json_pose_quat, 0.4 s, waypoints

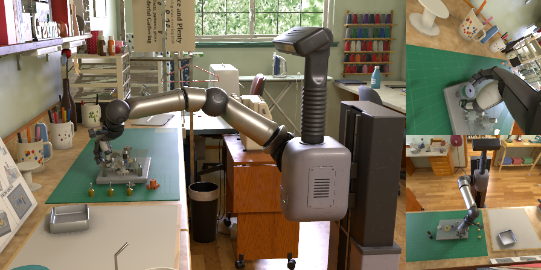R 650 -204 69, 0 0 -100, 53 -85 0, 42, tips 12 12 104, 20 66 105, 5 66 105, -8 35 52. Base. Camera 428 1219 496, -6 -97 -23, -100 6 0
{"arm": {"position": [0.650, -0.204, 0.069], "rotation": [0.001, -0.962, -0.274, 0.002], "gripper": 0.042, "thumb": [0.012, 0.012, 0.104], "index": [0.020, 0.066, 0.105], "middle": [0.005, 0.066, 0.105], "ring": [-0.008, 0.035, 0.052]}, "base": [0.000, 0.000, 0.000]}

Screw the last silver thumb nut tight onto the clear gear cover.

{"arm": {"position": [0.649, -0.205, 0.083], "rotation": [0.001, -0.959, -0.282, 0.002], "thumb": [0.011, 0.011, 0.104], "index": [0.021, 0.067, 0.105], "middle": [0.005, 0.067, 0.105], "ring": [-0.008, 0.034, 0.055]}}
